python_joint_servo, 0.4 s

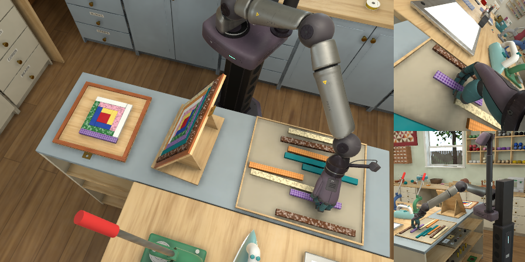R joints -82 70 -23 51 -11 36 59, 342 672 908, 0 0 -100, 88 47 0, 17, tips 15 31 124, 24 63 125, 6 63 125, -10 41 58, -21 40 52. Torso joints 745. Base. Camera 819 525 1894, -33 -31 -89, -70 72 1
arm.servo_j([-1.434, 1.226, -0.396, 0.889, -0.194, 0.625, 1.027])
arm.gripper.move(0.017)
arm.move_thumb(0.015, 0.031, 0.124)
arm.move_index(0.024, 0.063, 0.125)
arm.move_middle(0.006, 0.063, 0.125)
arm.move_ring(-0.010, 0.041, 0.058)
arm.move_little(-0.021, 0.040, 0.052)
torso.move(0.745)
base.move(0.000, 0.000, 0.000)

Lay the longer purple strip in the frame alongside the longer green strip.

arm.servo_j([-1.431, 1.153, -0.386, 0.901, -0.194, 0.677, 0.989])
arm.gripper.move(0.002)
arm.move_thumb(0.016, 0.041, 0.121)
arm.move_index(0.023, 0.058, 0.123)
arm.move_middle(0.006, 0.058, 0.123)
arm.move_ring(-0.010, 0.041, 0.057)
arm.move_little(-0.022, 0.042, 0.051)
